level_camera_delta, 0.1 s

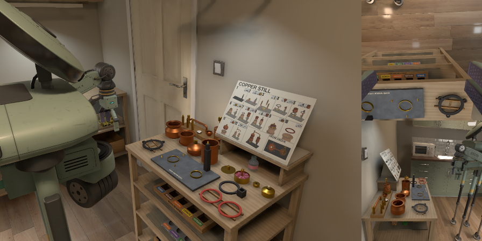R -314 466 1080, 0 100 0, -58 0 81, 120. Base. Camera 715, 0 38 93, 100 0 0

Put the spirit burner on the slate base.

R500500500 B508464504
